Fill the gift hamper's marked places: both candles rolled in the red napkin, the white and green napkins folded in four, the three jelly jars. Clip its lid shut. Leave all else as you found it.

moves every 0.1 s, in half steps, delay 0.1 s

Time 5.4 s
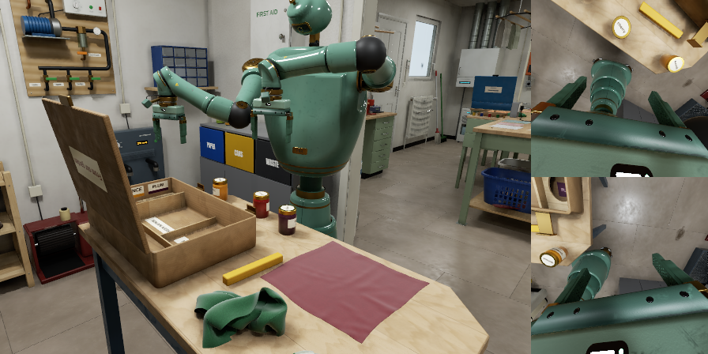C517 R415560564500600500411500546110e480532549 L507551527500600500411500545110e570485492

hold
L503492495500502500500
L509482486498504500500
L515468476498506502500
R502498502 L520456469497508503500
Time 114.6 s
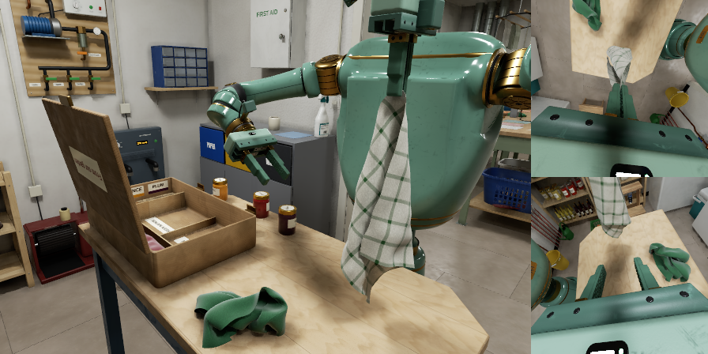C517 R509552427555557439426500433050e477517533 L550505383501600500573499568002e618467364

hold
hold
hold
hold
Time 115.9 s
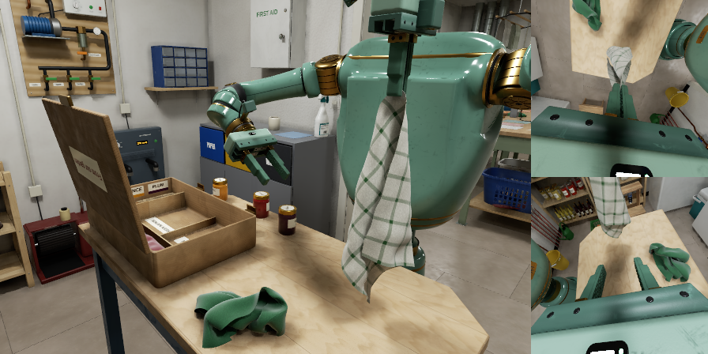C517 R509552427555557439426500433050e477517533 L550505383501600500573499568002e618467364

R504500501500502498504 L501500504500488500500
R506500499498502498500 L501500506500482500500
R508502498498502498500 L502500508500476500500
R510502498496504499500 L502498508500472500500
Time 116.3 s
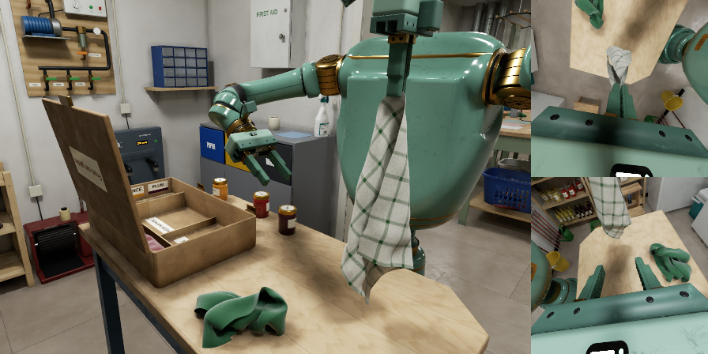C517 R510552427555556438425500434054e478517533 L550505384501600500566499575002e618466364

R510502500495504497500 L502498510500468500500
R510502500495504497500 L500500510502468500500
R512502497497504497500 L500500510500468500500
R512502497497504497500 L500500510500468500500
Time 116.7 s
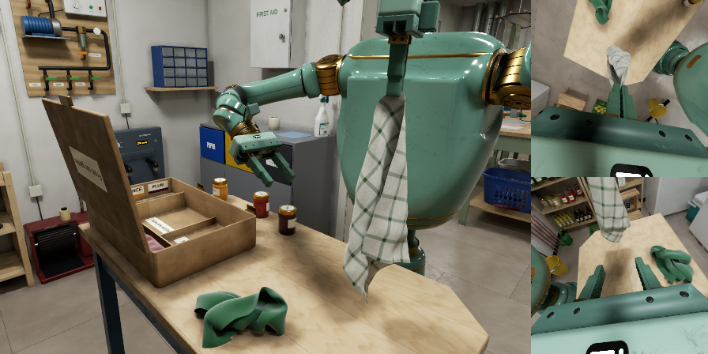C517 R512553426554553435423500436054e478518535 L550505386501600501547499588002e618463366

R512502497495504497505 L500500510500466500500
R510502500496506499500 L502500510500466500500
R510500498496506499500 L502498510500468502500
R510500498495504497500 L500498510500468502500
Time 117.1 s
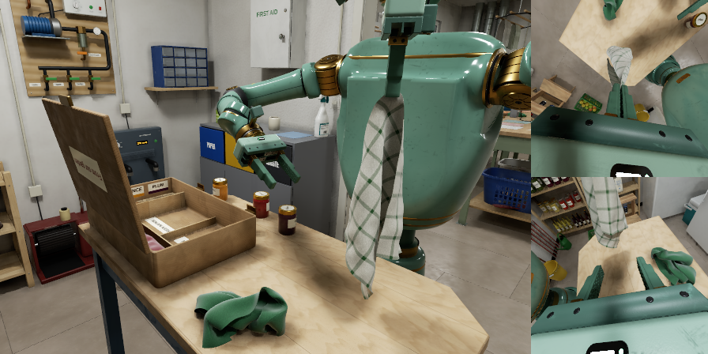C517 R514553426553551432421499439059e479520536 L550505388501600501525499597002e619460367

R512502497497504497500 L500500508500468500500
R510504500497504497500 L500498508500468500500
R510502500495504497500 L502498510500468500500
R510502500495504497500 L502498510500466500500
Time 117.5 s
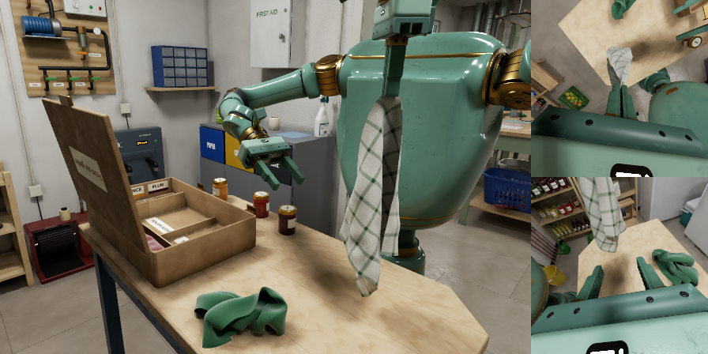C517 R516554425552548429419500441059e479521536 L550505390500600501501499600002e619457369

R510502498496504499504 L502498510500466500500
R510502498496504499500 L500500510500468500500
R512502497497504497500e500498500 L500500510500468500500
R512502497497504497500 L500500510500468500500
